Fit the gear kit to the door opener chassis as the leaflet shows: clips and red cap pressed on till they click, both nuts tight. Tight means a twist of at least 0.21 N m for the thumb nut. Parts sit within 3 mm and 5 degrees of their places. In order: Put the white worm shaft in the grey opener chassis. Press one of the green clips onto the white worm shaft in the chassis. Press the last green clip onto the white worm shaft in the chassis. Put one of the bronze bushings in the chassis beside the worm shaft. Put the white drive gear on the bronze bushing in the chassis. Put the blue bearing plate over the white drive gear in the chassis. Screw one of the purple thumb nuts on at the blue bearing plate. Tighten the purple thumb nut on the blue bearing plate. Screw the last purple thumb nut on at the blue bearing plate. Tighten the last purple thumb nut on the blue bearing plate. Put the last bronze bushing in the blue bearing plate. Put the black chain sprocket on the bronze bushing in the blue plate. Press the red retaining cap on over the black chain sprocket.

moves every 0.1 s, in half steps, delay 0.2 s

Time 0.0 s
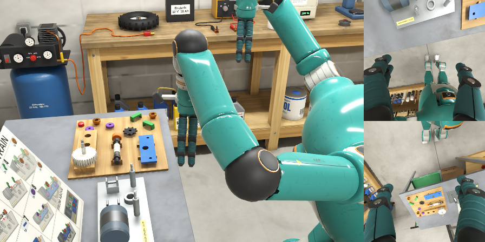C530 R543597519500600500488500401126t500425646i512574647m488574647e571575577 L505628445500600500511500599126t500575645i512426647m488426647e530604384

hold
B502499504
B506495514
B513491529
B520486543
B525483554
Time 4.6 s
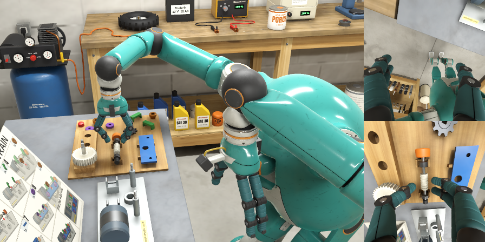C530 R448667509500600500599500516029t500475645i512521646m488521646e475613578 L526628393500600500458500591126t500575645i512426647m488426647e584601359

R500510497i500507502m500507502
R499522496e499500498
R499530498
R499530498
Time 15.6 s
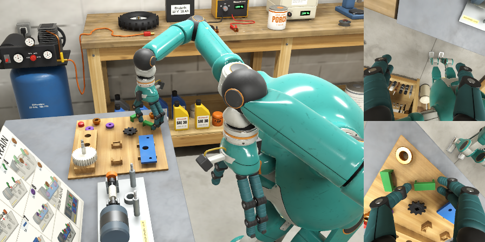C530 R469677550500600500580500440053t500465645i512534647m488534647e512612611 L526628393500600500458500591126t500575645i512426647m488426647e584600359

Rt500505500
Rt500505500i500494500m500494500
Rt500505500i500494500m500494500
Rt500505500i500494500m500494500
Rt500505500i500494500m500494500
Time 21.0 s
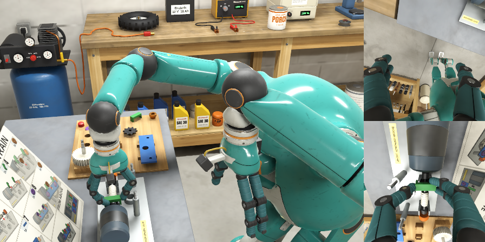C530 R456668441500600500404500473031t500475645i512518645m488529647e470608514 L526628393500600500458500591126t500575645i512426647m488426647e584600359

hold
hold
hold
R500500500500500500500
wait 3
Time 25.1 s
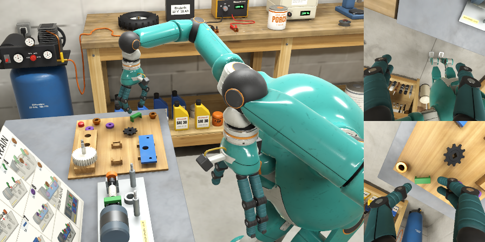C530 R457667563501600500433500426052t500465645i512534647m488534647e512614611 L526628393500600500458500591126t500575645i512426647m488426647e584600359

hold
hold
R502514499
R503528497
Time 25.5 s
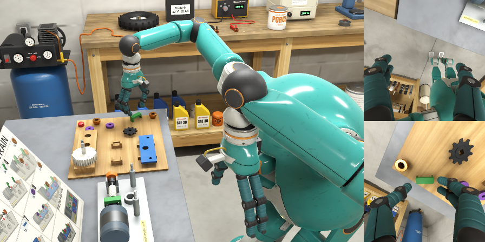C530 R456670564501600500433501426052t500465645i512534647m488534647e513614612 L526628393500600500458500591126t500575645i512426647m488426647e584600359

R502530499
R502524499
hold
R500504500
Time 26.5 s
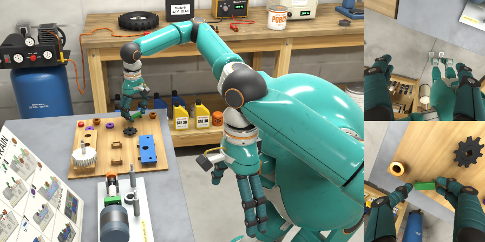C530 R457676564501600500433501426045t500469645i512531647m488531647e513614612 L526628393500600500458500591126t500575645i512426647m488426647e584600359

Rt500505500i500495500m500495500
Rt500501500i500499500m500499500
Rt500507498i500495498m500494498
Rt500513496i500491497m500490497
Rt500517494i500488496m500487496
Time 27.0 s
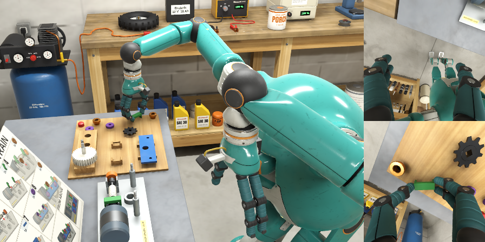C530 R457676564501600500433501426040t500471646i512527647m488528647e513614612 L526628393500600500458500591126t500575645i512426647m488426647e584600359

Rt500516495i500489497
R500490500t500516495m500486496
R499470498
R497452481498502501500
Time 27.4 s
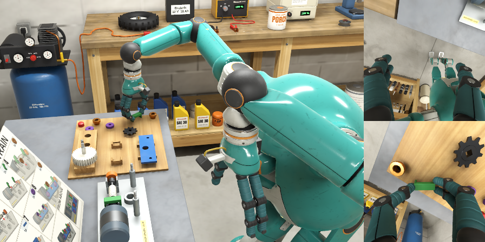C530 R457676564501600500433501426037t500473645i512525646m488527647e513614612 L526628393500600500458500591126t500575645i512426647m488426647e584600359

R498442452500506500500
R496444422500512500500
R494456400500516500500
R493468387500518500500
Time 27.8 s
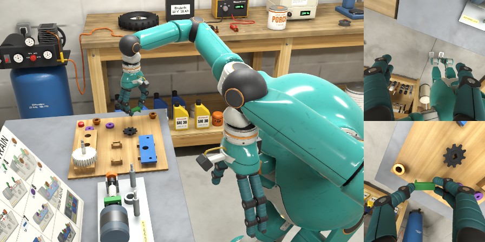C530 R457667559500600500432500427036t500473645i512525646m488527647e511613610 L526628394500600500458500591126t500575645i512426647m488426647e584600359

R492478383500520500500
R494484382500524500500
R498486384500526500500e430478421
R498484384498526501500i500494499m500485496
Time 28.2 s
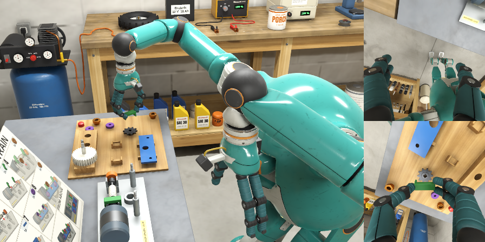C530 R455659536500600500423500437036t500473645i512525646m488527647e494610599 L526628393500600500458500591126t500575645i512426647m488426647e584600359

R495482383498526501500i500499500m500482495
R492482383498526501500
R493480385498524501500e455480399
R496482385498524501500e464478394
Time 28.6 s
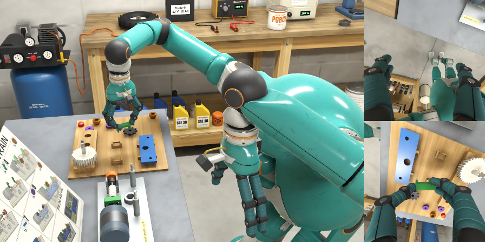C530 R454656511500600501412500453032t500475644i512518644m488529647e479605580 L526628393500600500458500591126t500575645i512426647m488426647e584600359

R496486382500522500500e472480390
R495494383500520500500e479488389
R496506388498518501500e484500395
R496524406498514501500e488510413
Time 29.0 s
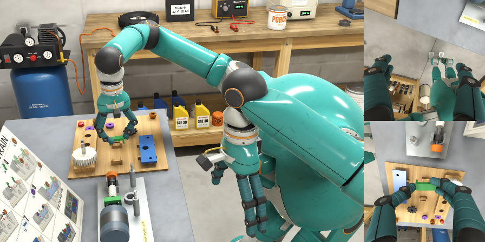C530 R453652486500600501405500469032t500475644i512518644m488529647e471601557 L526628393500600500458500591126t500575645i512426647m488426647e584600359

R497542432498510501500i500501501e492514438
R496550461
R498542486498502501500
R499528498
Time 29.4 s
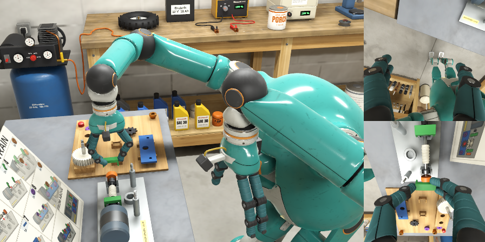C530 R452658464500600501402500480032t500475644i512519645m488529647e468603536 L526628393500600500458500591126t500575645i512426647m488426647e584600359

hold
hold
hold
R500500500500498500500
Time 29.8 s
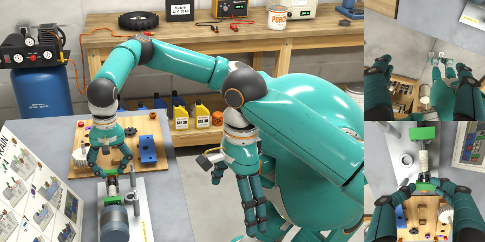C530 R451663463499600501402500481032t500475644i512519645m488529647e467605536 L525628393500600500458500591126t500575645i512426647m488426647e584600359

R502502499500494500500
R502502499500492500500
R503502500500492500500
R503504500500492500500
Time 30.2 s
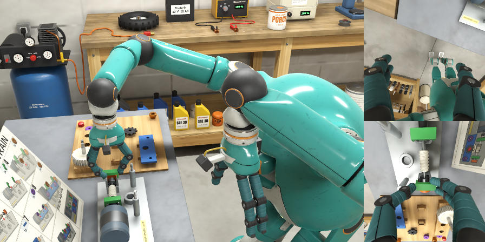C530 R452663463499600500402499478032t500475644i512519645m488529647e467605536 L526628393500600500458500591126t500575645i512426647m488426647e584600359

R502508499
R500508500
R500510500
R500510500
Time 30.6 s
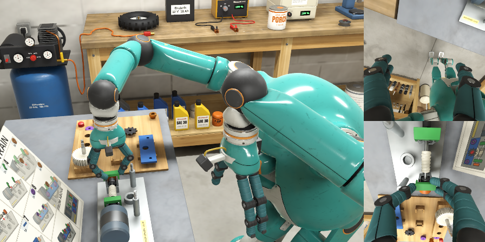C530 R452665463499600500403499474032t500475644i512519645m488529647e467606536 L526628393500600500458500591126t500575645i512426647m488426647e584600359

R500510500
R500510500
R500510500
R500508500
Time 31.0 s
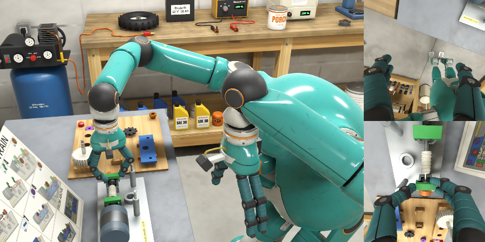C530 R452667463499600500403499474032t500475644i512519645m488529647e467607536 L526628393500600500458500591126t500575645i512426647m488426647e584600359

R500508500
Rm500480494
hold
R500506500
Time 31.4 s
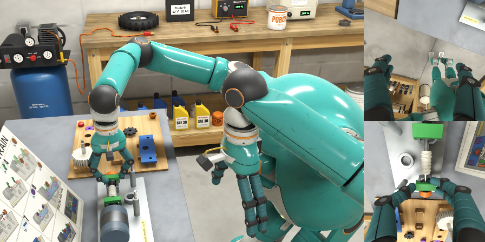C530 R452668463499600500403499474032t500475644i512519645m488529647e466607536 L526628393500600500458500591126t500575645i512426647m488426647e584600359

hold
hold
R500500500500500500500
hold
hold
hold
R500500500
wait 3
Rt500510497m500486496
Rt500503499m500496499
Rt500499500i500501500m500501500
Rt500498500i500503500m500502500
Rt500498500m500502500
Rt500498500
R498496501i500503500
R497482500
R497462505i500503501m500498500
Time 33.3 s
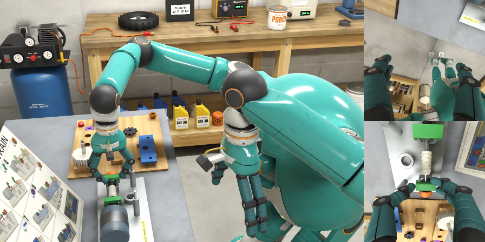C530 R452668463499600500403499474037t500472644i512520645m488532647e466607537 L526628393500600500458500591126t500575645i512426647m488426647e584600359

R501440526i500503501m500497500
R507432552t500501501i500504502m500495500
R515450585500498497500i500501501m500498500
R520476609502496499500t500507499i500496499m500495499e519486605
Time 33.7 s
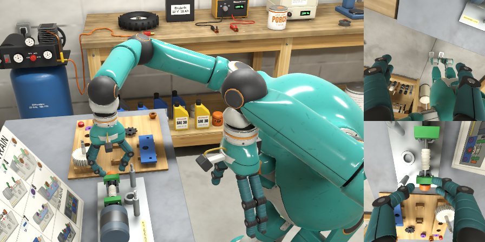C530 R452660465499600500403499474039t500472645i512523646m488531647e467604539 L525628393500600500458500591126t500575645i512426647m488426647e584600359

R523494620500496500500t500500501i500501500m500498500
R526502620502496499500t500499500
R525510621502496499500
R523514622502494499500
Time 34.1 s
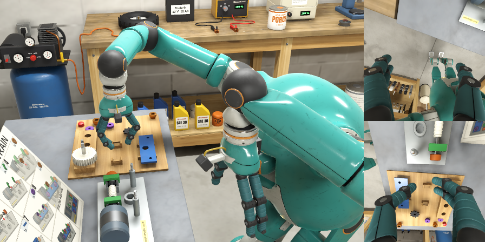C530 R457653490499600500404499472034t500474645i512524646m488526646e473602566 L525628393500600500458500591126t500575645i512426647m488426647e584600359

R525516621500494497500
R528518618500494497500
R529516617
R528514618502496499500
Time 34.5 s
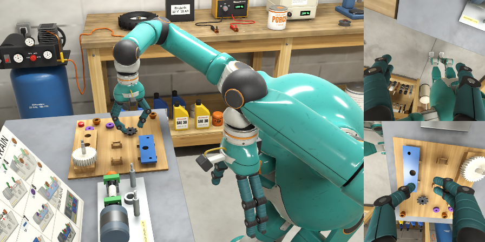C530 R461656513499600500405499468037t500473645i512526647m488527647e482605585 L525628393500600500458500591126t500575645i512426647m488426647e584600359

R522516618502494499500
R520520619
R519524615502496499500e599530560
R520528607502496499500e594534548
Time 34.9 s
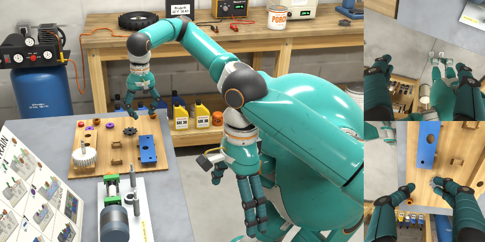C530 R468660542500600500407500464037t500473645i512526647m488527647e507611608 L526628393500600500458500591126t500575645i512426647m488426647e584600359

R517532588
R513536568502498499500
R507536542
R504530520
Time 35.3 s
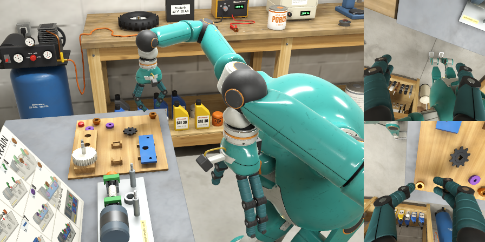C530 R472665561500600500407500463037t500473645i512526647m488527647e522616615 L526628393500600500458500591126t500575645i512426647m488426647e584600359

R502516506
R500506500
hold
hold
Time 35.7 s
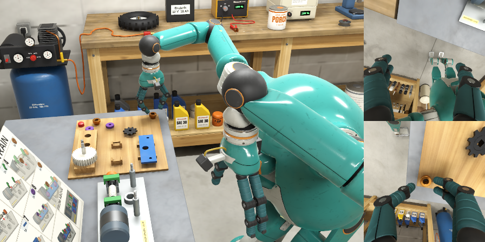C530 R473671567501600500408501462037t500473645i512526647m488527647e528617617 L526628393500600500458500591126t500575645i512426647m488426647e584600359

R499510498
R499522498
R500526500
R500522500
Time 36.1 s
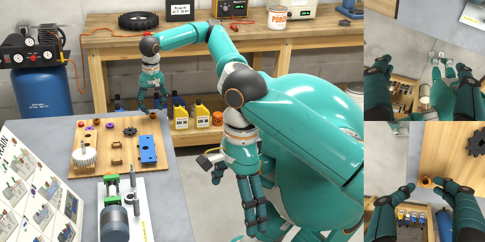C530 R472673567501600500408501462037t500473645i512526647m488527647e528617617 L526628393500600500458500591126t500575645i512426647m488426647e584600359

hold
hold
R500500500
Rt500504500i500495500m500495500
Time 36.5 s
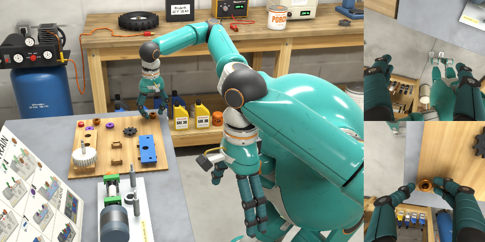C530 R472676567501600500408501462037t500473645i512526647m488527647e528617617 L526628393500600500458500591126t500575645i512426647m488426647e584600359

hold
Rt500504500i500495500m500495500
Rt500504500i500495500m500495500
Rt500504500i500495500m500495500
Rt500504500i500495500m500495500
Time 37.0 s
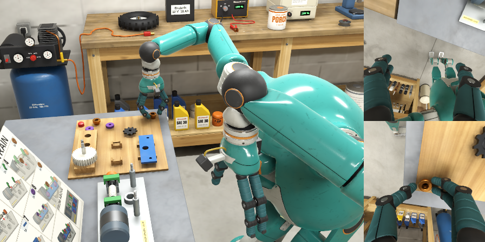C530 R472677567501600500408501462029t500476645i512522647m488522647e528617617 L526628393500600500458500591126t500575645i512426647m488426647e584600359

Rt500504500i500495500m500495500
Rt500501500i500499500m500499500
Rt500505498i500496498m500496498
Rt500509496i500493497m500493497
Rt500511496i500492497m500492497
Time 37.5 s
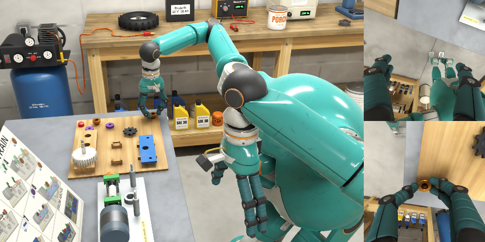C530 R472676567501600500408501462022t500479646i512518647m488518647e528617617 L526628393500600500458500591126t500575645i512426647m488426647e584600359

hold
hold
R499482490500498500500
R496462474500494500500
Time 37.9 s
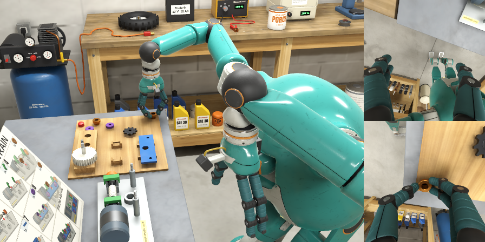C530 R472677567501600500408501462019t500481645i512517646m488517646e528617617 L526628393500600500458500591126t500575645i512426647m488426647e584600359

R493452446500484500500e451498489
R492450420500476500500
R491456397500466500500
R492466386500458500500
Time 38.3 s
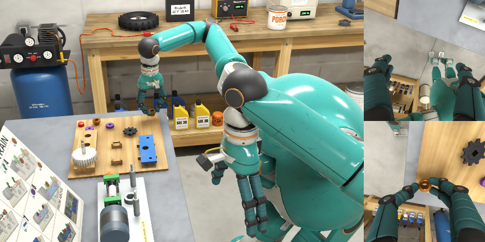C530 R472670561500600500410500457019t500481645i512517646m488517646e522616615 L526628393500600500458500591126t500575645i512426647m488426647e584600359

R494474382498454501500
R495480380498450501500
R496480382500446500500
R495478383500442500500
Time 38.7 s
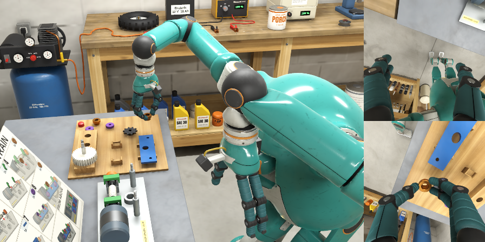C530 R470662534500600500429500429019t500481645i512517646m488517646e496609600 L525628393500600500458500591126t500575645i512426647m488426647e584600359

R492478380499442498500e426470401
R490480377497442500500e436470394
R487478377498442501500
R488478379498444501500
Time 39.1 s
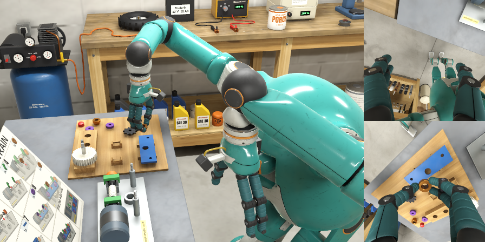C530 R469658512500600501460501408019t500481645i512517646m488517646e482605585 L525628393500600500458500591126t500575645i512426647m488426647e584600359

R491478379498446501500
R494480382498450501500e473490386
R494488382498454501500e483492385
R494500382498458501500e489502386
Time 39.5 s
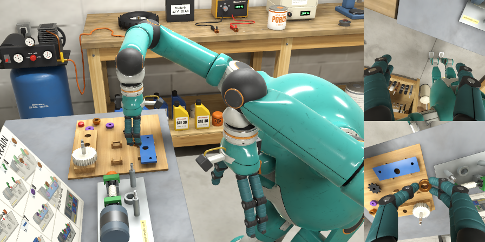C530 R466653485500600500502500400019t500481645i512517646m488517646e471601559 L525628393500600500458500591126t500575645i512426647m488426647e584600359

R494526395500466500500e492516402
R495552417499474498500e492530423
R496568456498486501500e492532462
R498574486
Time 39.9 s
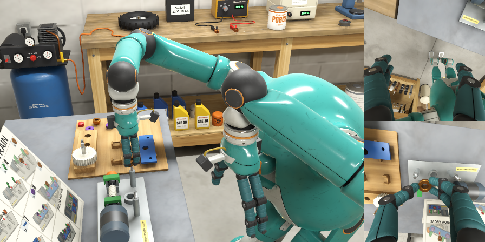C530 R465655458500600500535500406019t500481645i512517646m488517646e468603531 L526628393500600500458500591126t500575645i512426647m488426647e584600359

R500560500
R501542502
R500522500
hold
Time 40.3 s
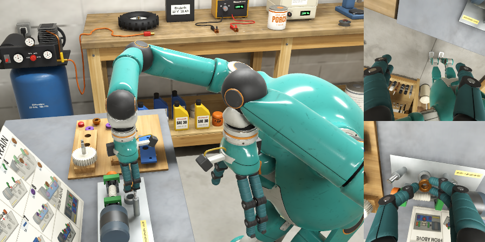C530 R465669455500600500538500408019t500481645i512517646m488517646e466609529 L525628393500600500458500591126t500575645i512426647m488426647e584600359

hold
hold
R501502502
R503504503
R503506503
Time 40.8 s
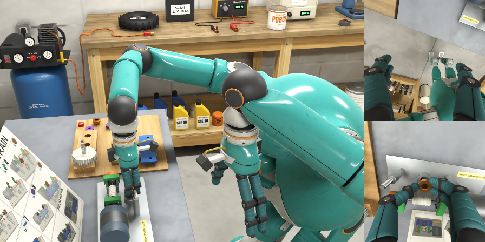C530 R465671454500600500538500408019t500481645i512517646m488517646e466610529 L526628393500600500458500591126t500575645i512426647m488426647e584600359

R501508502
R500510500
R500510500
R500510500
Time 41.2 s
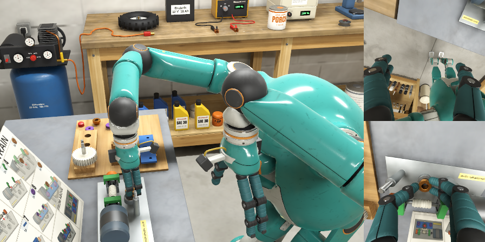C530 R465672455500600500538500408019t500481645i512517646m488517646e466610530 L526628393500600500458500591126t500575645i512426647m488426647e584600359

R500508500
R500506500
hold
hold
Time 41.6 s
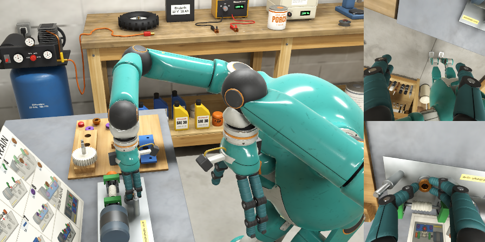C530 R465674455500600500538500408019t500481645i512517646m488517646e466612530 L526628393500600500458500591126t500575645i512426647m488426647e584600359

R500500500
hold
Rt500505499i500496499m500496499
Rt500499500i500499500m500499500
Rt500499500i500502500m500502500
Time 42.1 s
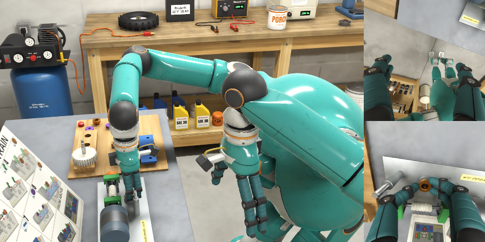C530 R465674455500600500538500408019t500481645i512517646m488517646e465612530 L526628393500600500458500591126t500575645i512426647m488426647e584600359

Rt500498500i500503500m500503500
hold
hold
Ri500502500m500502500
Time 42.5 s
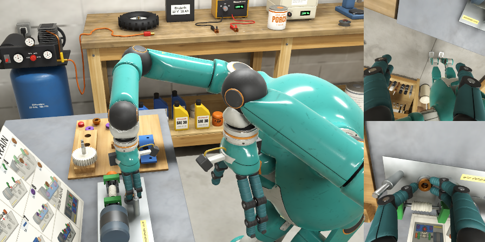C530 R465674455500600500538500408024t500479645i512519647m488520647e465612530 L526628393500600500458500591126t500575645i512426647m488426647e584600359

Rt500499500i500502500
R500490500
R498472501
R498444501
R498416504
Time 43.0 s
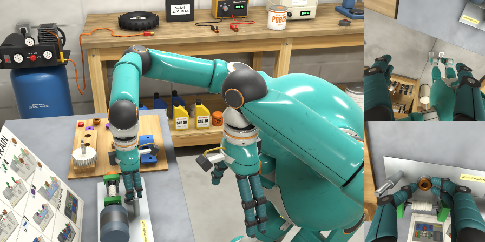C530 R465673455500600500538500408027t500477645i512521647m488522647e466611530 L525628393500600500458500591126t500575645i512426647m488426647e584600359

R483406520t500501500i500499500m500498500e513458521
R457418548t500505499i500496499m500496499e508466538
R435442569t500501500i500499500m500499500e504480554
R423464579t500505499i500496499m500496499e501494560
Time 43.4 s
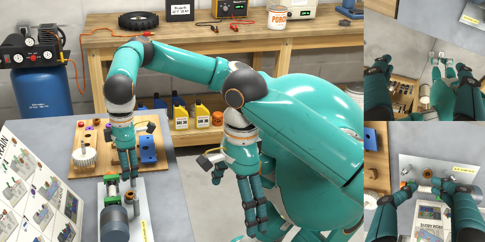C530 R462656458499600499538500408027t500478645i512521647m488521647e467605532 L526628393500600500458500591126t500575645i512426647m488426647e584600359

R417480581t500501500i500499500m500499500e500506558
R417488584t500505499i500496499m500496499e501508557
R418498583502500499500t500498501i500501501m500501501e502510548
R420506579e501510538
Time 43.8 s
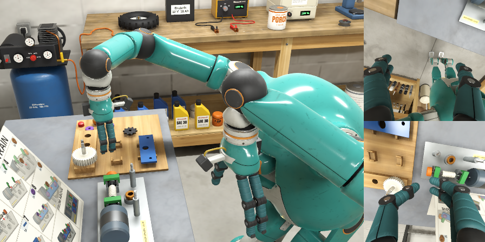C530 R443648477500600499538499408019t500482645i512518646m488518646e468603547 L526628393500600500458500591126t500575645i512426647m488426647e584600359

R426518571
R442524558m500501500
R460530542
R478528524
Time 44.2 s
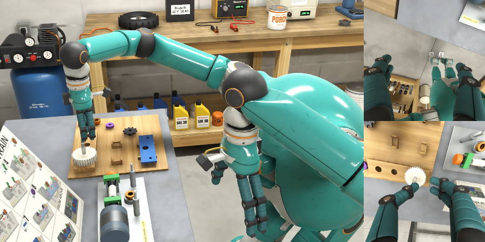C530 R428651493501600500538499408022t500480646i512519647m488519647e468607554 L525628393500600500458500591126t500575645i512426647m488426647e584600359

R491522511
R497512503
hold
hold
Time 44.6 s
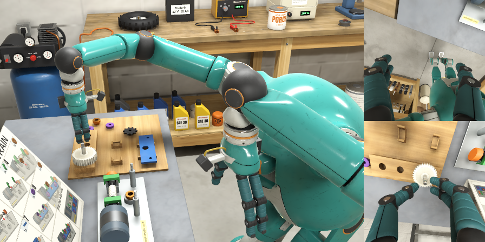C530 R425656496501600500538500408022t500480646i512519647m488519647e468609556 L526628393500600500458500591126t500575645i512426647m488426647e584600359

R500514500
R500530500
R498542501
R498544501
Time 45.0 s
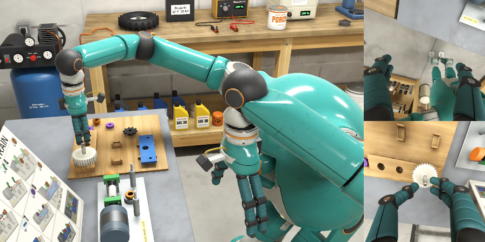C530 R425659496500600500538500407022t500480646i512519647m488519647e467610557 L526628393500600500458500591126t500575645i512426647m488426647e584600359

R500536500
R501524502
R501512502
hold
